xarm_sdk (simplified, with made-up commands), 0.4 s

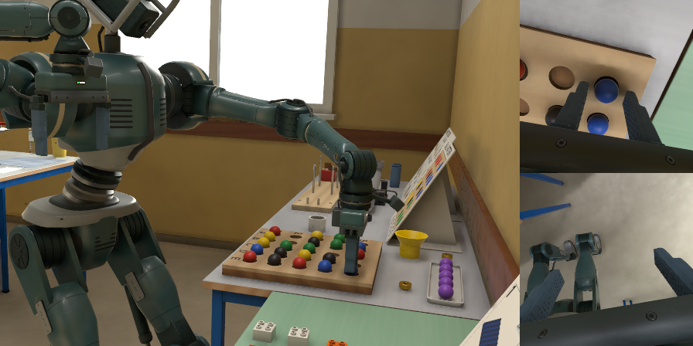R 289 -300 302, 0 0 -100, 0 -100 0, 110. L 602 155 50, 0 0 -100, 34 -94 0, 43. Base. Camera 1101 -888 431, -57 80 -17, 81 59 4
right.set_servo_cartesian([289.1, -300.0, 301.9, -180.0, 0.0, -0.1])
right.set_gripper_position(850)
left.set_servo_cartesian([601.7, 155.5, 50.4, -179.8, 0.1, 19.9])
left.set_gripper_position(333)
base.move(0.0, 0.0, 0.0)

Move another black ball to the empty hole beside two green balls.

right.set_servo_cartesian([289.0, -300.0, 302.0, -180.0, 0.0, -0.1])
left.set_servo_cartesian([549.2, 178.5, 76.7, -179.9, 0.0, 20.0])
left.set_gripper_position(336)
